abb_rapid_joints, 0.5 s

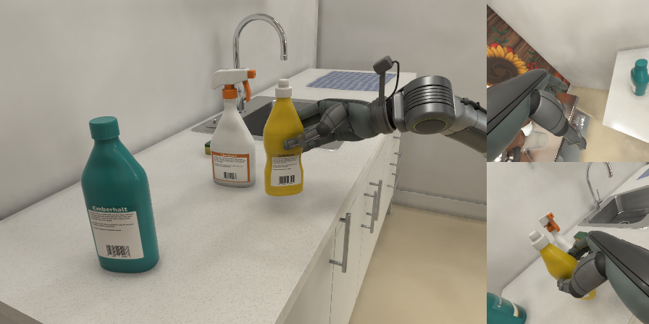R joints -13 7 130 -43 -67 122, 494 -461 1066, 90 -13 -42, -15 -99 0, 43, tips 18 27 148, 24 88 149, 5 88 149, -15 84 145, -33 85 130. L joints 71 -19 83 -19 -115 22, 703 -102 1345, 0 0 -100, -100 0 0, 114, tips 18 13 147, 25 -124 148, 5 -124 149, -15 -125 145, -33 -123 122. Torso joints 927. Camera 765 168 1308, -26 -88 -39, -96 29 -4
T_ROB_R: MoveAbsJ [-13.4,7.3,129.9,-43.0,-66.7,122.2], vmax, fine, tool0;
T_ROB_R: g_MoveTo 43.3;
T_ROB_R: Set_thumb [18.5,26.8,147.6];
T_ROB_R: Set_index [24.2,88.1,148.9];
T_ROB_R: Set_middle [4.7,87.7,149.0];
T_ROB_R: Set_ring [-15.4,84.1,144.6];
T_ROB_R: Set_little [-32.6,85.4,130.1];
T_ROB_L: MoveAbsJ [71.0,-19.4,83.0,-19.2,-115.1,21.9], vmax, fine, tool0;
T_ROB_L: g_MoveTo 114.2;
T_ROB_L: Set_thumb [17.9,12.6,147.0];
T_ROB_L: Set_index [25.1,-124.1,148.4];
T_ROB_L: Set_middle [4.8,-124.5,149.1];
T_ROB_L: Set_ring [-14.9,-125.3,144.6];
T_ROB_L: Set_little [-33.4,-122.9,122.4];
Set_torso [926.5];

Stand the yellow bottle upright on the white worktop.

T_ROB_R: MoveAbsJ [2.8,-4.5,115.2,-63.8,-75.8,127.6], vmax, fine, tool0;
T_ROB_R: g_MoveTo 28.0;
T_ROB_R: Set_thumb [21.2,57.7,138.4];
T_ROB_R: Set_index [24.0,72.7,145.9];
T_ROB_R: Set_middle [5.4,76.4,146.0];
T_ROB_R: Set_ring [-14.4,79.1,143.6];
T_ROB_R: Set_little [-32.6,85.2,130.1];
T_ROB_L: MoveAbsJ [71.0,-19.6,83.2,-19.4,-115.2,21.8], vmax, fine, tool0;
